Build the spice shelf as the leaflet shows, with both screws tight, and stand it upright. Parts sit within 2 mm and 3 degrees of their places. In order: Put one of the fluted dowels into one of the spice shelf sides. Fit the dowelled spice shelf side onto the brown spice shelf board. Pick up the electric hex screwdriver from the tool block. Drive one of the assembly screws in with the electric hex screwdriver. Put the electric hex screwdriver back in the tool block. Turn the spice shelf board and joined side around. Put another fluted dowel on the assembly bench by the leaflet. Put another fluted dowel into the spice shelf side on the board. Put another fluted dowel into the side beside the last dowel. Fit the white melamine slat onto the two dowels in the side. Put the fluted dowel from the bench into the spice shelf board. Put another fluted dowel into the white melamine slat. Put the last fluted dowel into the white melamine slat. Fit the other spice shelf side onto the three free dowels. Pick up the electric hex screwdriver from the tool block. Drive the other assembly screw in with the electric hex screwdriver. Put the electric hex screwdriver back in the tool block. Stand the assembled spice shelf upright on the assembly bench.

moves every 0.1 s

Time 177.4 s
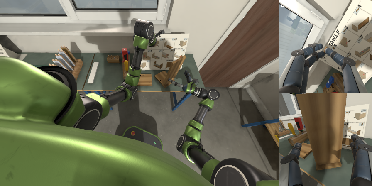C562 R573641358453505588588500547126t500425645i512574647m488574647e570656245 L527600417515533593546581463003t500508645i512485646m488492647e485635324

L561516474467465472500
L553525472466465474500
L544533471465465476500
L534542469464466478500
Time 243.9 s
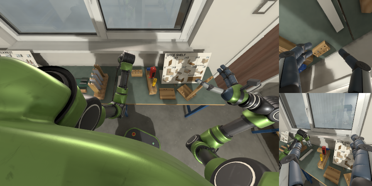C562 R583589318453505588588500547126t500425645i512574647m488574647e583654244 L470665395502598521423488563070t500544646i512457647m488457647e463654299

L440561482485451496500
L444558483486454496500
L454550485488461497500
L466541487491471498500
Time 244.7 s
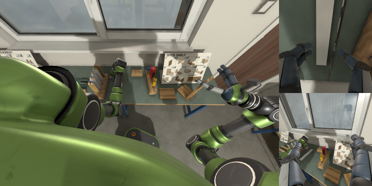C562 R583589318453505588588499547126t500425645i512574647m488574647e583654244 L448695385500600500400500502070t500544646i512457647m488457647e458654300

L505522491
hold
hold
hold
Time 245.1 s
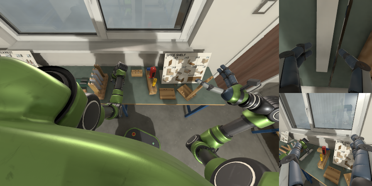C562 R583589318453505588588499547126t500425645i512574647m488574647e583653244 L449701384500600500400500501070t500544646i512457647m488457647e458655298

hold
hold
L502507496
L503514494
L503520494500501499500
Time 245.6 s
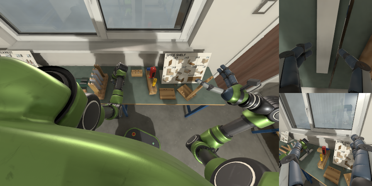C562 R583589318453505588588499547126t500425645i512574647m488574647e583654244 L450703383500600500400500501070t500544646i512457647m488457647e458655297

L502521496
L501515498
L500508499500500500500
hold
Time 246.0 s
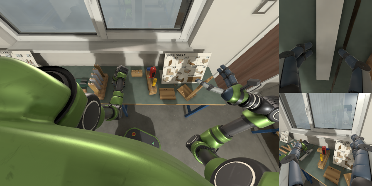C562 R583589318453505588588499547126t500425645i512574647m488574647e583653244 L450708382501600500400501502070t500544646i512457647m488457647e458655296

hold
hold
Lt500496500i500504500m500504500
Lt500495500i500505500m500505500
Lm500505500
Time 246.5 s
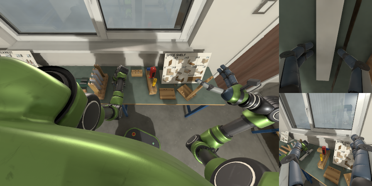C562 R583589318453505588588499547126t500425645i512574647m488574647e583653244 L450709382501600500400501502063t500541646i512460647m488461647e458655296

Lt500495500i500505500m500505500
Lt500495500i500505500m500505500
Lt500495500i500505500m500505500
Lt500495500i500505500m500505500
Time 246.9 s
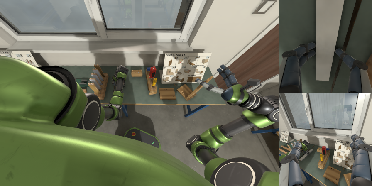C562 R583589318453505588588499547126t500425645i512574647m488574647e583653244 L450709382501600500400501502053t500535646i512465647m488466647e458655296

Lt500495500i500505500m500505500
Lt500495500i500505500m500505500
Lt500495500i500505500m500505500
Lt500499500i500502500m500501500
Lt500485495i500512497m500511497
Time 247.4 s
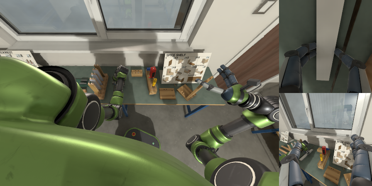C562 R583589318453505588588499547126t500425645i512574647m488574647e583653244 L450708382500600500400500502045t500532646i512469647m488469647e458655296

Lt500470488i500523493m500523493
Lt500460480i500532488m500532488
Li500532488m500532488
Lt500463482i500534487m500533488
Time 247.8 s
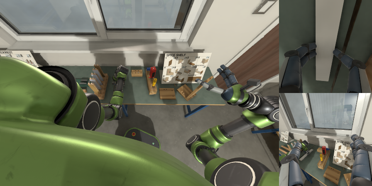C562 R583589318453505588588499547126t500425645i512574647m488574647e583654244 L450709382501600500400501502041t500528644i512470647m488470646e458655296

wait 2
L500498500
L500490500
L499480500
L495468501
L490462503
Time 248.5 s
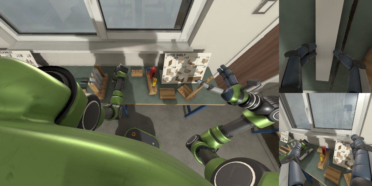C562 R583589318453505588588499547126t500425645i512574647m488574647e583653244 L450704382501600500400501502041t500528644i512470647m488470646e458655296

L486460504
L486464505
L489475503
hold
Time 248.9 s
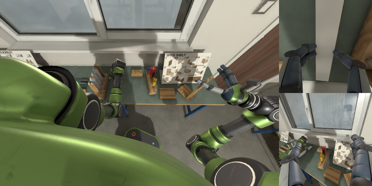C562 R583589318453505588588499547126t500425645i512574647m488574647e583653244 L446693384501600500400501502041t500528644i512470647m488470646e457654299

hold
hold
hold
hold
R502503502495505503500t500509500i500492500m500491500 L509492497502502497500
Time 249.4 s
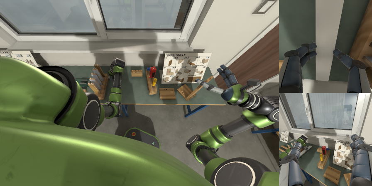C562 R583589318453505588588499547126t500425645i512574647m488574647e583653244 L445691384501600500400501502041t500528644i512470647m488470646e457654300

R505507507489511506500t500512500i500488500m500488500 L519486495505504493500
R509512514481519510500t500512500i500489500m500489500 L533481494508507487500
R512516519474526514500t500511499i500489499m500490499 L544479494510508482500
R515520523468531516500t500511500i500489500m500489500 L558477495511509476500
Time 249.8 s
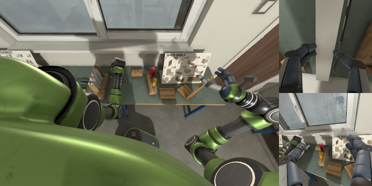C562 R585592322467517593594514530105t500439646i512561647m488561647e581654243 L454687383512599506401511508041t500528644i512470647m488470646e457655296

R516522525466534518500t500511500i500489500m500489500 L568474496512509471500
R517522527465536519500t500512500i500488500m500488500 L574470495511509466500
R518522528465536519500t500512500i500488500m500489500 L575465493509507462500
R518522529464536519500t500512500i500488500m500489500 L573458490507506459500t500464484m500534487
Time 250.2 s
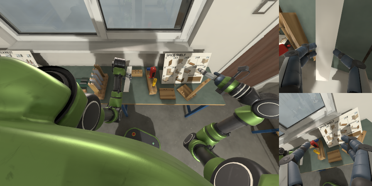C562 R592600331495549587592537485078t500452646i512547647m488547647e580653247 L477678382544588515411541520041t500528644i512470647m488470646e458657292

R519522529464536519500t500512500i500488500m500488500 L570453486504504457500
R519522530464537519500t500512500i500488500m500488500 L566449483501503455500
R519522531464537518500t500512500i500488500m500488500 L564446480498502454500
R519522531464537518500t500512500i500488500m500488500 L561445478494501453500
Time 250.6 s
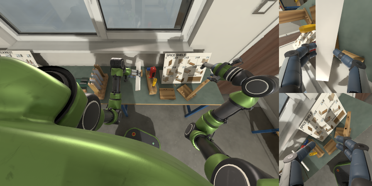C562 R599609341511579560568538437050t500466646i512533647m488534647e582647262 L500662377580558515440576524041t500528644i512470647m488470646e457657289

R519522531464536518500t500512500i500488500m500488500 L561446475490500453500
R520522530465536518500t500511500i500488500m500487500 L562450472485500453500
R519522529466534517500t500505499i500496499m500496499 L565455469481499453500
R516518524471529514500t500518493i500486495m500486495 L567464468476499454500
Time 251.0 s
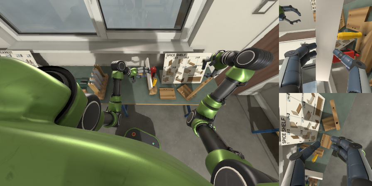C562 R605617349508598521531517407025t500479646i512521647m488521647e584637278 L520645369598515511484598512041t500528644i512470647m488470646e457658284

R512514518478522511500t500503499i500497499m500497499 L569474468471499457500
R507508510487514506500t500513495i500489497m500489497 L573488470465500460500
Rt500493503i500503502m500502502 L576500471460500464500
Rt500502500i500498500m500498500 L580513474456499470500
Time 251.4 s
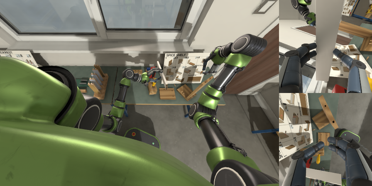C562 R608621354500600501511501401007t500489642i512513644m488513644e586630284 L543638359596475514528594478041t500528644i512470647m488470646e458659276

Rt500492503i500505502m500505502 L580523477452498476500
R500499500500500500500t500495502 L580529481449497482500
L577532483446496487500
Ri500502501 L574533485445495492500
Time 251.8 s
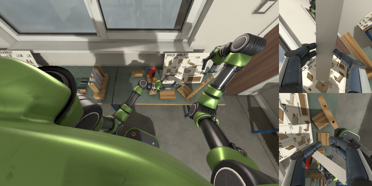C562 R608621354500600500511500401019t500482645i512517646m488518646e586630285 L568645354588465533548561437041t500528644i512470647m488470646e461659275

L571535486446494496500
L565535490450494498500
L559534495456494500500
L550530502466495501500
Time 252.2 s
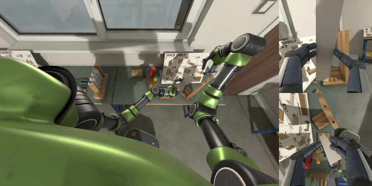C562 R608621354500600500511500401020t500481645i512518647m488518646e585630285 L589656351584487553555518418041t500528644i512470647m488470646e467658279

L543526507476496501500
L537520512486497501500
L532515515
L523513513
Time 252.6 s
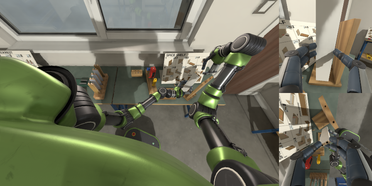C562 R608621354500600500511500401020t500481645i512518647m488518646e585630285 L602664354582499558558501418041t500528644i512470647m488470646e477655284

L514513509
L506510504
hold
hold
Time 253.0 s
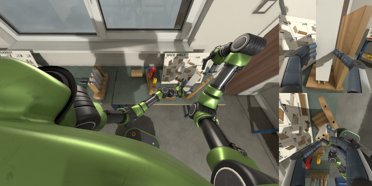C562 R608621354500600500511500401020t500481645i512518647m488518646e585630285 L606668357582500558558501418041t500528644i512470647m488470646e481654287

hold
hold
L499502500
L498505500500499500500
hold
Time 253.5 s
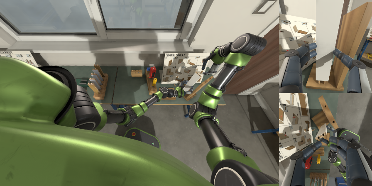C562 R608621354500600500511500401020t500481645i512518647m488518646e585630285 L606669357581500558558501419041t500528644i512470647m488470646e481654287

hold
hold
hold
L498502499501501499500
L498504499
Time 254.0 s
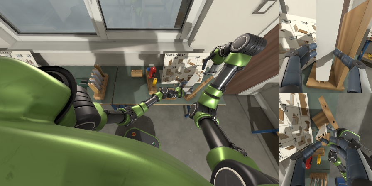C562 R608621354500600500511500401020t500481645i512518647m488518646e585630285 L606670357581500558558501419041t500528644i512470647m488470646e481654287

L498505499
L498505500
L499506500t500465485i500534486m500534486
L499505500
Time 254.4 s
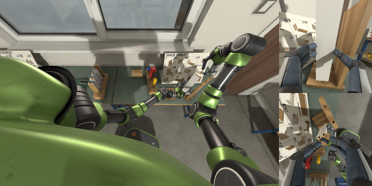C562 R608621354500600500511500401020t500481645i512518647m488518646e585630285 L605671357582499558558501418041t500528644i512470647m488470646e482654288

L499505499
R499500499
hold
hold
hold
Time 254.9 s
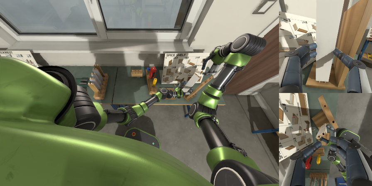C562 R608621354500600500511500401020t500481645i512518647m488518646e586630285 L606672357582498558558501418041t500528644i512470646m488470646e482653288

R499509499
R499519498
R498529498
R498533498
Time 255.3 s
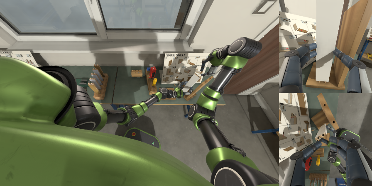C562 R608626354500600500511500401020t500481645i512518647m488518646e585633283 L606672357582498558558501418041t500528644i512470646m488470646e483653288

R498532498
R499528499
R499522499 L498507499
R499518499 L498511499
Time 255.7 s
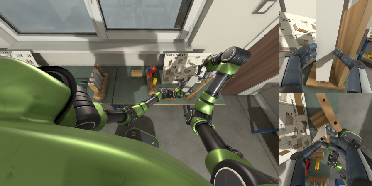C562 R608635354500600500511500401020t500481645i512518647m488518646e582637278 L606672357582498558558501418041t500528644i512470646m488470646e483653288

R500515499 L498515499
R500515499 L498517499
R501517498 L498519499
R501519497 L498521499
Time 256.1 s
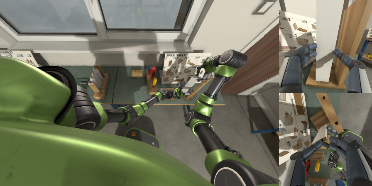C562 R608638355500600502511502401019t500482644i512518647m488518646e582639277 L606674358582497557558501418041t500528644i512470646m488470646e484653290

R502522495t500498502 L498523499499500501500t500462481i500532488m500532488
R502523495 L498524499
R502522495 L498523500
Rt500498503
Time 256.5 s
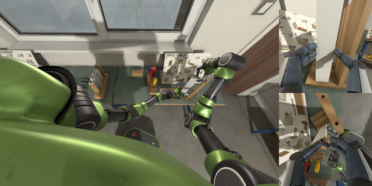C562 R609639355500600504511504401020t500481644i512518647m488518646e583641276 L607676358582495557557501418041t500528644i512470646m488470646e486652292

hold
hold
hold
R502515500t500500503
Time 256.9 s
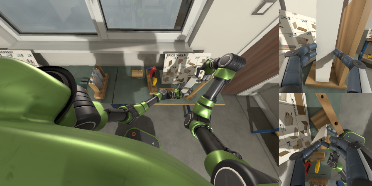C562 R609639354500600505511505401021t500480645i512518647m488518646e583641276 L607676359582495557557501418041t500528644i512470646m488470646e487652292

R501511501 L498520500
R501507502
R501506502t500501502
R501509501 L498520499
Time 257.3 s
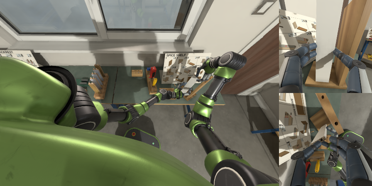C562 R609639355500600503511503401021t500481647i512518647m488518646e583640277 L607676359582495557557501418041t500528644i512470646m488470646e486652292

R501514499 L498520499
R501519497 L498520499
R501523495t500499500 L498520499
R502528494
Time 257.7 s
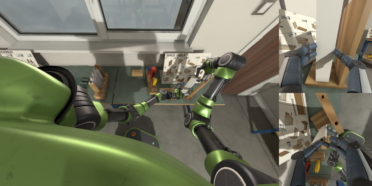C562 R609639355500600504511504401020t500481646i512518647m488518646e583640277 L607676359582495557557501418041t500528644i512470646m488470646e487652292

R502531494
R503530495t500500501 L499520500
R503529496
hold
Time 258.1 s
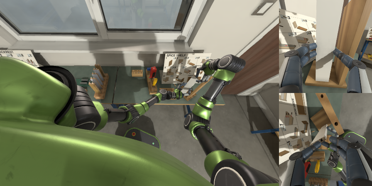C562 R609640354500600507511506401021t500480644i512518647m488518646e583642275 L608677359582495557557501418041t500528644i512470646m488470646e487652293

Rt500501502
hold
Rt500501503
hold
Rt500502503
R503527497
R503522498t500502503 L499515500
R503517500 L499512500
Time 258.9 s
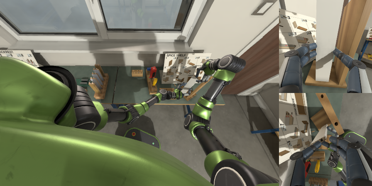C562 R609640354500600507511506401020t500481645i512518647m488518646e583642275 L607677359582495557557501418041t500528644i512470646m488470646e487652292

R503512501 L500508499
R502507502 L500505498
R501503502 L499502497
R500499502 L499499496
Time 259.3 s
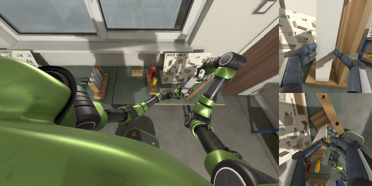C562 R608639354500600503511503401018t500483647i512518647m488518646e582640275 L606676357582497558558501418041t500528644i512470646m488470646e484653290

R500499501
Rt500498501 L498499496
R499499498t500497500
hold
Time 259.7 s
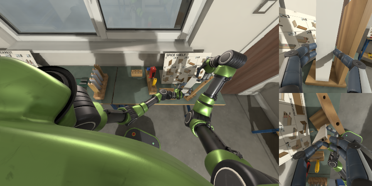C562 R608639353500600501511501401019t500483647i512518647m488518646e581639276 L606676356582498558558501418041t500528644i512470646m488470646e483653288

Rt500496500
Rt500498499
Rt500500499
Lt500471488i500525492m500525492
Lt500490497i500509498m500509498
Lt500501500i500499500m500499500
Lt500502500i500498500m500498500
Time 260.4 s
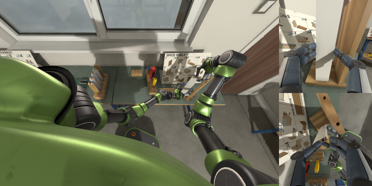C562 R608639353500600500511500401020t500481646i512518647m488518646e581639276 L605676356582498558558501418043t500529644i512468646m488469646e482653288

Lt500503500i500497500m500497500
Lt500504500i500497500m500497500
Lt500507501i500496500m500496500
hold
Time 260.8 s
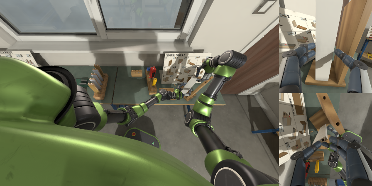C562 R608639353500600500511500401020t500481646i512518647m488518646e581639276 L605676356582498557558501418051t500533644i512465646m488465646e482653288

Li500498500
hold
R499499500 L498500499
R499492500 L494500495
R499484500 L488500490
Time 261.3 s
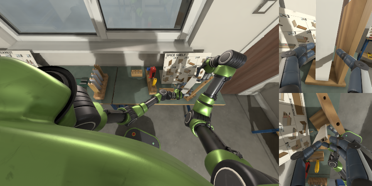C562 R608638354500600500511500401020t500481646i512518647m488518646e581639276 L605676356582498557558501418057t500537645i512463646m488463646e482653288

R499478499 L481500486
R499477499 L476500483
R499483499 L476500483
L479500485
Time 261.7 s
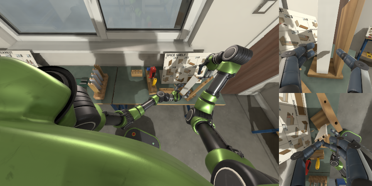C562 R608632354500600500511500401020t500481646i512518647m488518646e583636279 L599676351582498558558501418057t500537645i512463646m488463646e475656283

L485500490
hold
hold
hold
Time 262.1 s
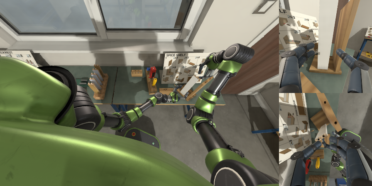C562 R608631354500600500511500401020t500481646i512518647m488518646e583635280 L595676349582498558558501418057t500537645i512463646m488463646e472657280

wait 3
Rt500497501i500503501m500503502
Rt500484504i500516504m500516505
R499499499t500465504i500536504m500533504
Rt500454500i500547500m500548500
